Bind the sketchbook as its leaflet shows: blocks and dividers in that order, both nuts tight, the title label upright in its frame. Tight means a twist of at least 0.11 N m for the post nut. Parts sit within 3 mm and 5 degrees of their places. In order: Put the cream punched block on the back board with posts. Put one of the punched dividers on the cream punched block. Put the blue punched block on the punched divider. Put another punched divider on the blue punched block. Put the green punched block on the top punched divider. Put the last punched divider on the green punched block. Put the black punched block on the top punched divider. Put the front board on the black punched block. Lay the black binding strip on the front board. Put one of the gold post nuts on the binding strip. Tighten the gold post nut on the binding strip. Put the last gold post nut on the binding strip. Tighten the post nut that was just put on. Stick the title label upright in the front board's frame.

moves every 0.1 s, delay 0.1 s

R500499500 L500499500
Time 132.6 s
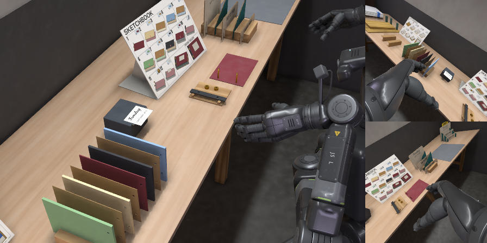C541 R617687575423562484494518598096t515488623i521606624m504606625r487607622l472604602e706707583 L546677451461551576587493549096t515512623i521394624m504394625r487393622l472396602e571706374

R501497500 L501498499
R501493499e500495499 L501494499e504495497
R502488498e501491497 L502489498e507489494
R502483497501500501500e502486495 L502484497501500501500e508483492
R502481498e503482494 L502481498e508478491
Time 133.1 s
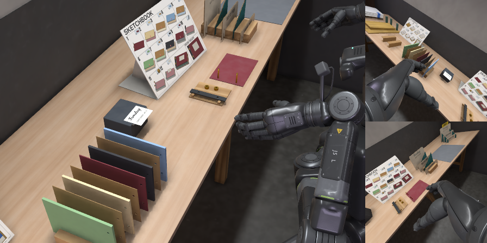C541 R617683574423561484494518598096t515488623i521606624m504606625r487607622l472604602e706705582 L546674450461551577587493549096t515512623i521394624m504394625r487393622l472396602e573704373

R501477499e503478493 L501478499e509473491
R500474500e502475492 L501474500e509469492
R500473500e501475492 L500472500e509468493
R500475500e502477493 L500475500e508470493
R500478501e504478493 L500479500e506473493
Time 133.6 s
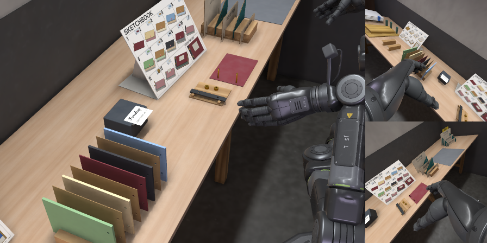C541 R618670573422561484494517598096t515488623i521606624m504606625r487607622l472604602e707694579 L547661449460550577587494549096t515512623i521394624m504394625r487393622l472396602e578690368

R500479501e504478493 L500479501e505473493
R500479501e503479494 L500478501e505472494
R499478501e503478494 L500477501e505472494
R500479502e503479494 L499479502e504473494
R500479502e503479494 L499479502e504473495
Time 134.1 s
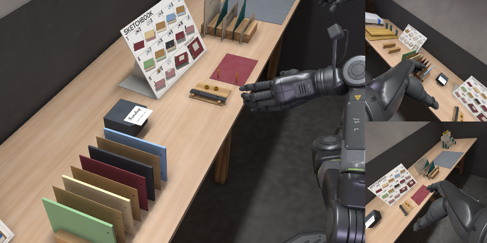C541 R618659573422561484494517598096t515488623i521606624m504606625r487607622l472604602e709682575 L547649449461550577587494549096t515512623i521394624m504394625r487393622l472396602e581675365

R499479502e503479494 L499478502e504473495
R499481502e503479495 L499480501e504474495
R499480501e502479495 L499479502e504473495
R500478501e502477495 L500477502e504471496
R500477502e502477495 L500476502e504471497
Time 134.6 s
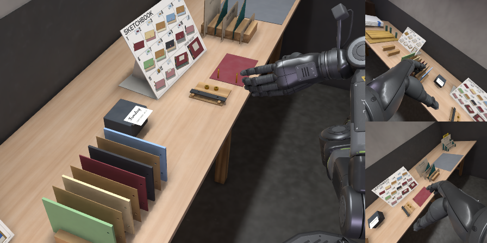C541 R617648573422561484494517598096t515488623i521606624m504606625r487607622l472604602e710671572 L547638450461550577587494549096t515512623i521394624m504394625r487393622l472396602e583661362

R499479503e502478496 L499478502e503473497
R499480503e501478496 L499478502e502473497
R499478502e500477496 L499477502e503472498
R499478502e501477496 L499477502e503472498
R499478502e501476497 L499477502e503472498
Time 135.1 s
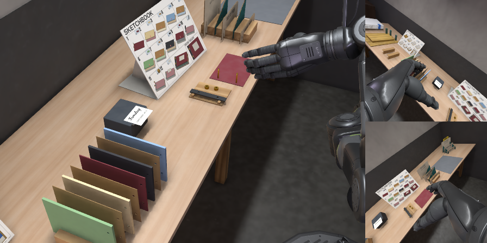C541 R617636574422561484494518598096t515488623i521606624m504606625r487607622l472604602e711659570 L547627450460550577587494549096t515512623i521394624m504394625r487393622l472396602e584646361

R499477502e500476497 L499476503e503472499
R499477502e500477497 L499477503499500499500e502473499
R499480503499500499500e500479498 L499479502e502476499
R499482503e500480498 L499480502e502478498
R499481502e500480499 L499480502e502478498
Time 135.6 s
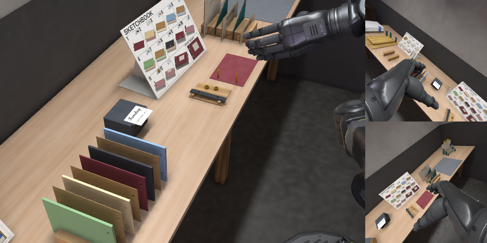C541 R617625574423562484494518598096t515488623i521606624m504606625r487607622l472604602e711648569 L546615450461551576587493549096t515512623i521394624m504394625r487393622l472396602e586632360

R499482501e501482499 L499482502e501479498
R500484501e502483500 L499484502e501480498
R500489502e502488500 L499489502e501486498
R499494502 L500493502e501492499
L500497501
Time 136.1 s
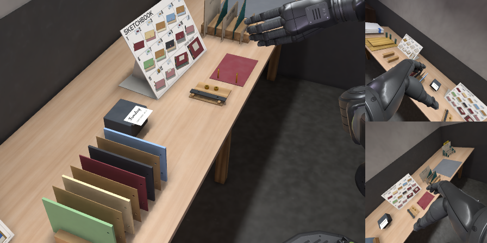C541 R617617574423562484494518598096t515488623i521606624m504606625r487607622l472604602e711639568 L546608451461551577587493549096t515512623i521394624m504394625r487393622l472396602e586622359

hold
hold
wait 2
B503498503
B512491511
B524482523
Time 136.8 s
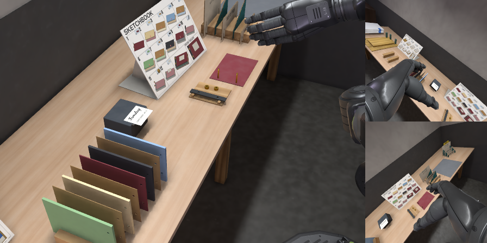C541 R617617574423562484494518598096t515488623i521606624m504606625r487607622l472604602e711638569 L546607450461551577587493549096t515512623i521394624m504394625r487393622l472396602e587621359

B535475532
B542471537
B541471537
B534475531
B522484521
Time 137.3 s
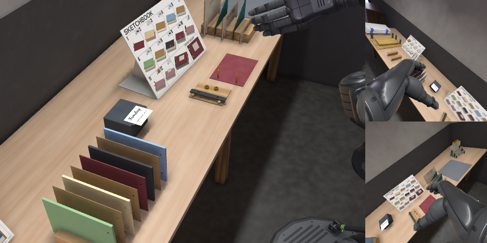C541 R605618594425561475483519597096t515488623i521606624m504606625r487607622l472604602e699639596 L549607463453552571581494558096t515512623i521394624m504394625r487393622l472396602e599620375

hold
R500495487
hold
hold
hold
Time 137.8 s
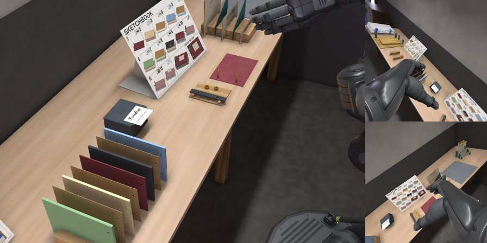C541 R600617595426562473479518596096t515488623i521606624m504606625r487607622l472604602e694638605 L549607462450551570579493561096t515512623i521394624m504394625r487393622l472396602e603622378

hold
hold
hold
hold
hold
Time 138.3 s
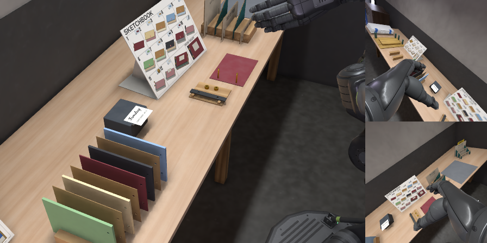C541 R600618598426562472480519596096t515488623i521606624m504606625r487607622l472604602e695638605 L549607465450551570579493561096t515512623i521394624m504394625r487393622l472396602e603621379

hold
R498502503499500500500
R494508504496499500500
R489518505490497500500
R483529506484496500500
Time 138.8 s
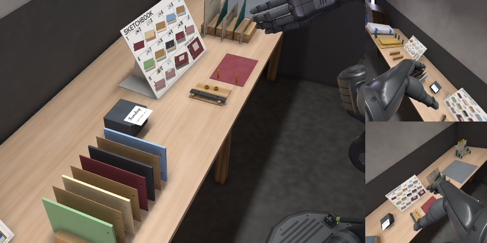C541 R600619597426561471479520596096t515488623i521606624m504606625r487607622l472604602e695639605 L549607463450551570579493561096t515512623i521394624m504394625r487393622l472396602e603621379

R478540508479496501500e497525504
R474548509473496501500e498532504
R474554510469498502500e499536503
R475560511465500503500e500542501
R477564513463503503500e502544499
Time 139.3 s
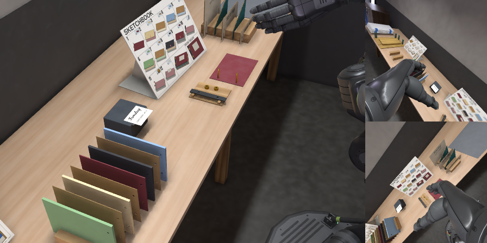C541 R588639599428542444472556578096t515488623i521606624m504606625r487607622l472604602e693653607 L549607463450551570579493561096t515512623i521394624m504394625r487393622l472396602e603621379

R480565514462505503500e504545496
R485565516464508502500e505543494
R489564517467511502500e507538493
R493562516470512501500e510536491
R497554515474511500500e508530491
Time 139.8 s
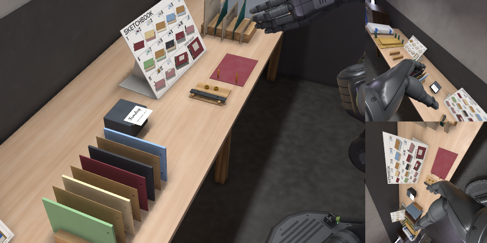C541 R579671606420498440474592531096t515488623i521606624m504606625r487607622l472604602e695675605 L549607464450551570579493561096t515512623i521394624m504394625r487393622l472396602e603621379

R499545513480510500500e507523492
R500533510486508500500
R501518506492505499500
R500507503
hold
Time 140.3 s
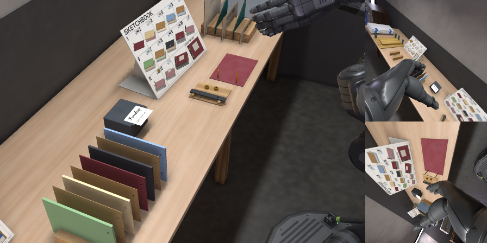C541 R578691612412480457476597503096t515488623i521606624m504606625r487607622l472604602e698687601 L549607464450551570579493561096t515512623i521394624m504394625r487393622l472396602e603621379

R499500500500500500500
hold
Rt500502501i500498501m500497500r500497500l500498501 L498501500t500498501i500502501m500503500r500503500l500502501
Rt500508501i500492501m500492500r500492500l500494503 L488509497498499499500t500497501m500501500r500505500l500503502e480508498
Rt500511501i500489501m500488500r500488500l500492504 L477518494497498498500t500488503i500506502m500503501r500505500l500504502e462516498
Rt500512500i500487500m500488500r500488500 L466527491496497497500t500497501i500503501m500504500r500503500l500501501e462520498
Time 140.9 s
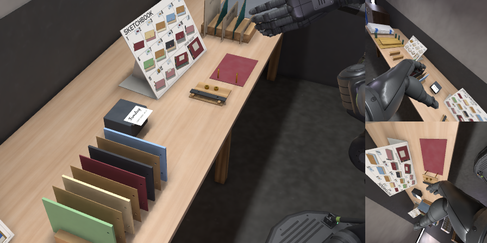C541 R578691612412480457477597503096t515491624i521602625m504603625r488603622l472602604e698687601 L548609463450552569578494562096t515510624i521396625m504396625r488396622l472397603e600622379

Rt500512500i500489500m500488500r500488500l501495502 L461531488496496496500t500494500i500508500m500508500r500507500l500503502e473522497
Rt500513500i500488500m500488500r500488500l501493503 L460532487495496496500t500493499i500509499m500511499r500505500l500506503
R501500501t500514500i500488500m500488500r500488500l500488503 L461532487495496497500t500491499i500509499m500512500r500506500l501508504
Rt500512500i500489500m500488500r500488500l500485502 L461532487495495497500t500491499i500508499m500511500r500509500l501510503
Rt500510500i500488500m500488500r500488500l500487500 L461532487495495497500t500494500i500504500m500503500r500510500
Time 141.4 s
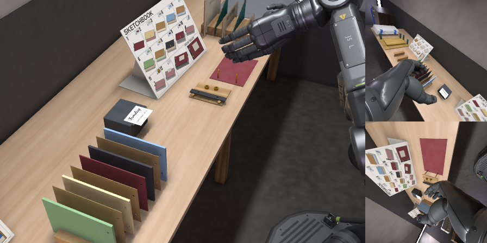C541 R577692612412480457477597503060t515509624i521584626m504585625r488585622l473592608e698687601 L530623457450559563575493566078t515499625i521407625m504406625r488404622l472404607e585634377

Rt500509500i500488500m500488500r500488500l500490499 L461532487494496496500t500498500i500502500m500501500r500501500l500504501
Rt500509500i500494500m500495500r500495500l500490500 L460533487494496496500t500494500i500506500m500505500r500503500l500506500
Rt500502500i500496500m500495500r500496500l500495500 L460533486495495497500t500489500i500512500m500512500r500507500l500506500
Rt500503500r500498500l500496500 L460532486495495497500t500488500i500513500m500512500r500512500l500507500
Rt500502499i500497499m500498499 L460532486495495497500t500489500i500511500m500512500r500512500l500505500
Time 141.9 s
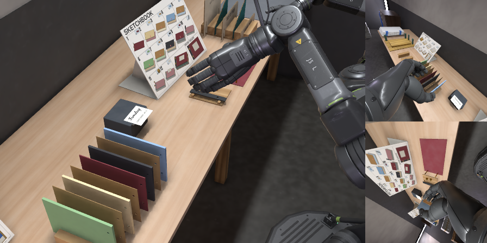C541 R578692612412480457477597503029t515525624i521568626m504569625r488569622l472571609e698687601 L508642449450568553569495572055t515488624i521418625m504418625r488414622l473417609e582638377

Rt501512497i500493498m500497499 L460532486495496496500t500495500i500503500m500502500r500509500l500507500
Rt500501500i500499500m500499500 L460533486495496497500t501485497i500508499m500504499r500508500l500508500
Rt500506499i500497500m500498500 L460533486495495497500t500499500i500503500m500504500r500503500l500504500
Rt499496502i500504501m500501501 L461532487495495497500t499498500i500504500m500509500r500505500l500505500
L461531487495496497500t499501501i500503500m500504500r500505500l500505500
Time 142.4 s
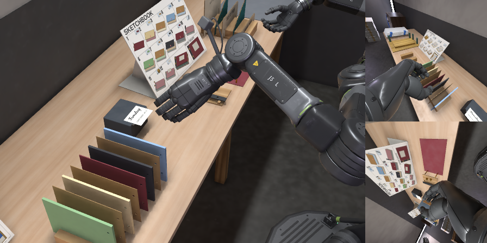C541 R578692612412480457477597503019t515530623i521564625m504565625r488567622l472569609e698687601 L487660442451576544564497577026t516472623i521432625m504429625r488429622l473427609e575638380

L461531486494496497500i500503500m500505500r500505500l500505500
Ri500501500 L461531486494495497500t500497500i500503500r500504500l500504500
L460532486495495497500t500497500i500503500r500503500l500503500
L460532486495496497500t501492498m500501499
L461531486495496497500t500499500i500500501m500501500
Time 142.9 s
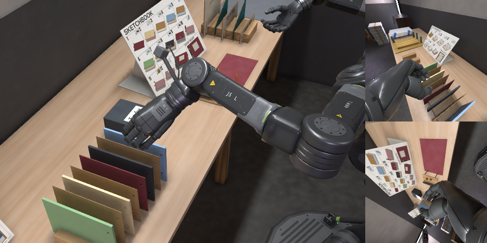C541 R577692612412480457477597503024t515527625i521566625m504566626r488567622l472569609e698687601 L466678435454582533558500581021t515472624i521436625m504436625r488435622l473433609e562641386

L461531486495496497500t500496500i500501500m500502500
L460531486495495497500t501488497i500507498m500504499
L462530486495496497500t500499500i500502500m500501500
L468525488496496498500t499505501i500498500m500498500
L476518490497497499500i500496501m500497501
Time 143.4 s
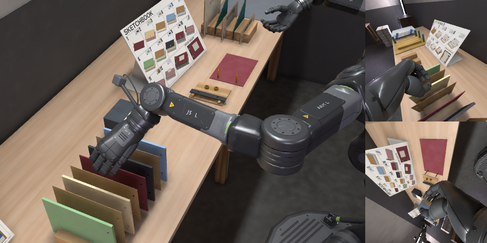C541 R577692612412480457477597503024t515527625i521566625m504566626r488567622l472569609e698687601 L445695428458588523553504585006t516461622i521441624m504439624r488436622l473434609e547651397

L487509494498498500500
L496503497499499500500
L500499499
hold
hold
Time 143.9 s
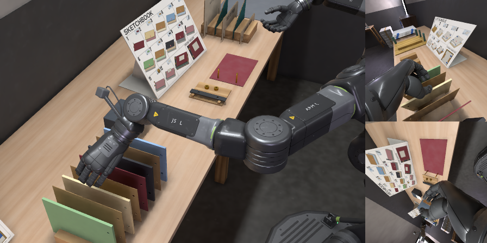C541 R577692613412480457477597503024t515527625i521566625m504566626r488567622l472569609e698687601 L438701425459589519551505586018t515469624i521437625m504436625r488436622l473434609e542656403

hold
hold
hold
R502498500 L502497500
L503496500
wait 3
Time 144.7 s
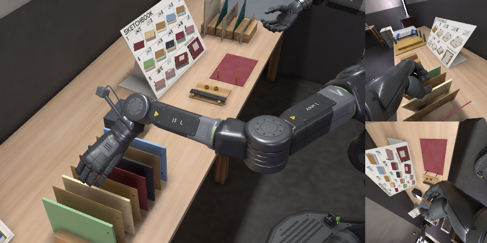C541 R578691612412480457477597503024t515527625i521566625m504566626r488567622l472569609e698687601 L438700425459589519551505586018t515470624i521437625m504436625r488436622l473434609e543656402

hold
Re495512495
Re491522491
Re489526488 L501499500
Re487524488
Re486523487
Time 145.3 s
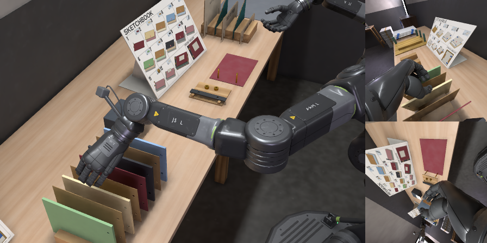C541 R578691612412480457477597503024t515527625i521566625m504566626r488567622l472569609e695694598 L438701425459589519551505586018t515470624i521437625m504436625r488436622l473434609e543656402

R501499500e484523486
Re482522485
Re480521484
Re481518485
hold
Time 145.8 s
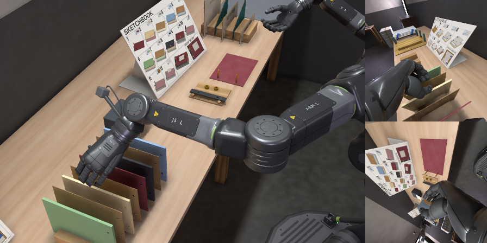C541 R578691612412480457477597503024t515527625i521566625m504566626r488567622l472569609e687705591 L438701425459589519551505586018t515470624i521437625m504436625r488436622l473434609e542656402

hold
hold
L503509501
L504520501
L504526502
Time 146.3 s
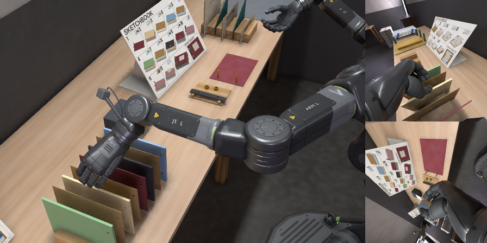C541 R578691612412480457477597503024t515527625i521566625m504566626r488567622l472569609e684708589 L438703425459589519551505586018t515470624i521437625m504436625r488436622l473434609e543656402

L503525502
L503524502499500500500
L502522501
L502521500
L502519500t500498500i500502500m500503500r500503500l500503500
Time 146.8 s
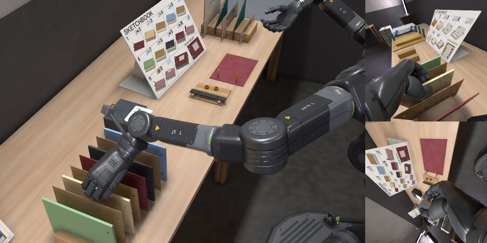C541 R578691612412480457477597503024t515527625i521566625m504566626r488567622l472569609e684708589 L439717426459589518551506586018t515470624i521437625m504436625r488436622l473434609e542658404

R502499500 L501511499t500495500i500504500m500505500r500505500l500505500
L500503498i500505500m500505500r500505500l500505500
Lt500496500i500505500m500505500r500505500l500505500
L501499499t500496500i500505500m500505500r500505500l500505500
Lt500496500i500505500m500505500r500505500l500505500
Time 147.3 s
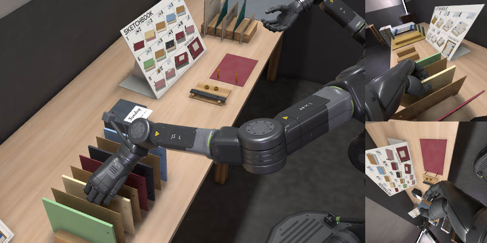C541 R578691613412480457477597503024t515527625i521566625m504566626r488567622l472569609e684708589 L439721425459589518551506586007t515464624i521442625m504443626r488443622l472441609e541660405

Lt501500500i500502500m500505500r500505500l500505500
Lt501494498i500504499m500501499r500504500l500504500
Lt502481493i499509496m500503497
R502500501 L501496500t503470486i499514493m500506496
R503505502 L501484500t503469485i499516493m500508496r501505497
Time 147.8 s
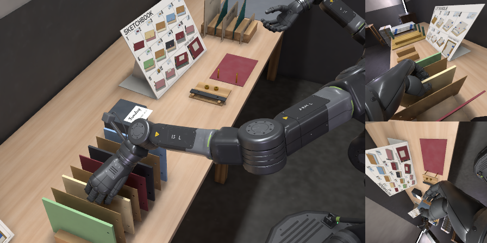C541 R578691612412480457477597503024t515527625i521566625m504566626r488567622l472569609e684708589 L439721425459589518551506586002t515462624i521444625m504446625r488448622l472447609e541659405

R505509504 L501469500i499517492r501506497l500501500
L502454500m501509496
L502445501
R502499500 L502441500
L502443501t502472486i501519492m501507496r500503499
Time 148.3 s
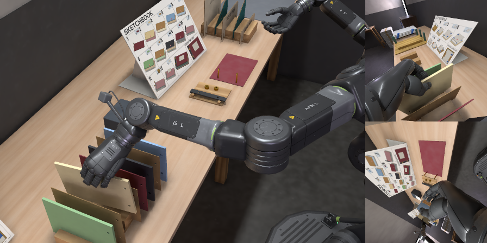C541 R579694614412480457477597503024t515527625i521566625m504566626r488567622l472569609e685708588 L439702425459589518551506586000t516461623i519443625m504447625r488450621l472448609e543656402

L505446507501500499500
L510451516502501498500
L519466528505504495500t499470486i493516493r501506497
L526480539507507492500
L530491545508508490500
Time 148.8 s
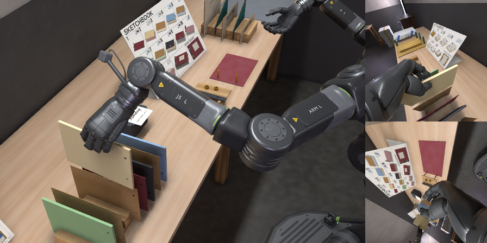C541 R579694613412480457477597503024t515527625i521566625m504566626r488567622l472569609e685708588 L445679433464590524554499584001t517462624i523445625m504447624r487449622l472448609e542655403

L530496546508507490500i499519492
L530498546508507490500
L531499547508507490500
L531500546508507490500t500473486i503521491r500501500
L530501546508507490500e491504512
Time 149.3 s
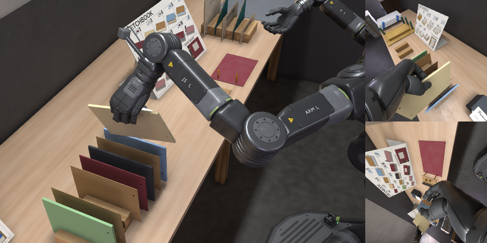C541 R579694614412480457477597503024t515527625i521566625m504566626r488567622l472569609e685708588 L461678458484591539562478575000t517460624i516443626m504447624r488452620l472448609e539657407

L530502546508507490500e491503513
L531502547508507490500t497471485i495516492m500507497r501506497
L531502546508507490500
L530501546508508491500
L530502546508508491500
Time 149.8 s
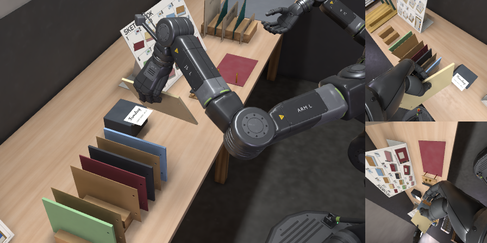C541 R579694614412480457477597503024t515527625i521566625m504566626r488567622l472569609e685708588 L477679482505585552565457563001t515461623i519444625m503447624r487451621l472448609e535660414

L531502546508507490500t500471486i501519492
L531502546507507490500
L530501546507507490500
L530501546508507490500t500472486i504520491r501502499
L531502546508507490500e494507523
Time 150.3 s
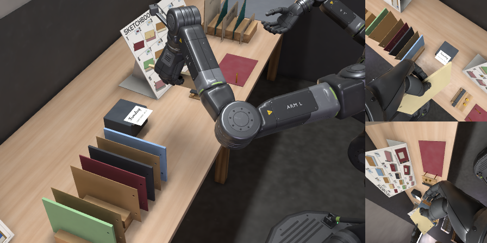C541 R579694614412480457477597503024t515527625i521566625m504566626r488567622l472569609e685708588 L493680507527575561563439547000t515461623i516444625m503447625r487452621l472448609e530665426

L530502545508507491500e494507526
L530501545508507491500e495510528
L531503546508507490500e496512530
L531503546508507490500t499472486m501506497
L531503547508507491500
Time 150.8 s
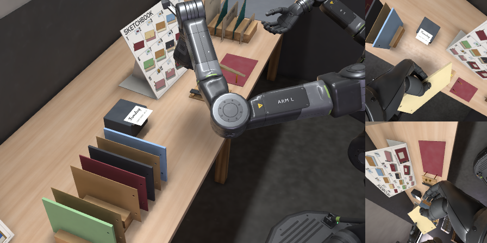C541 R579694614412480457477597503024t515527625i521566625m504566626r488567622l472569609e685708588 L509682531546559566556423530000t515461623i516444625m503447625r488451621l472448609e527669440

L531502546508507491500
L530502546508507491500
L531502546508507490500
L531503546508507490500
L531503546508507490500t498472486i503521490
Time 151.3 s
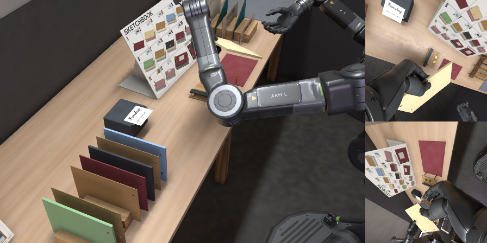C541 R579694614412480457477597503024t515527625i521566625m504566626r488567622l472569609e685708588 L525683556564541565545411512000t515461623i516444625m503447625r488451621l472448609e528676458

L531503546507506491500
L530502546507506491500i502520491
L525502538506505493500i498515494r501506497
R501499499 L519501527505504494500
L511500515504502496500i502518492
